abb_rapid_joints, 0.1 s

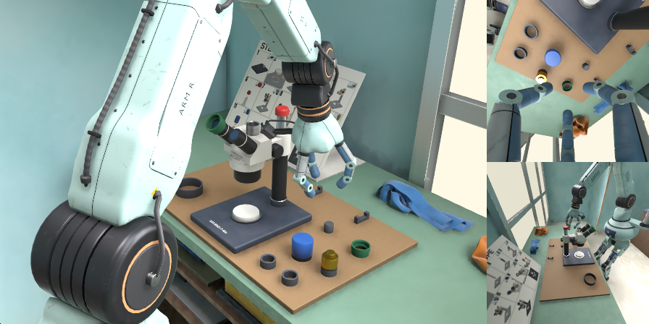R joints -2 22 103 -9 36 20, 523 -4 180, 20 -8 -98, 96 -19 21, 54, tips 0 -35 146, 30 18 146, -30 17 146. Torso joints 280. Base. Camera -373 -405 701, 75 49 -44, 55 -84 1
MoveAbsJ [-1.9,22.1,103.1,-8.7,36.3,20.0], vmax, fine, tool0;
g_MoveTo 54.2;
Set_thumb [0.0,-35.2,146.3];
Set_index [30.3,17.6,146.3];
Set_middle [-30.4,17.3,146.3];
Set_torso [280.0];
Set_base [0.0,0.0,0.0];

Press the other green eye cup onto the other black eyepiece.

MoveAbsJ [1.8,29.4,97.0,-4.4,38.5,13.3], vmax, fine, tool0;
g_MoveTo 54.4;
Set_thumb [0.0,-35.3,146.3];
Set_index [30.4,17.9,146.2];
Set_middle [-30.7,17.3,146.3];
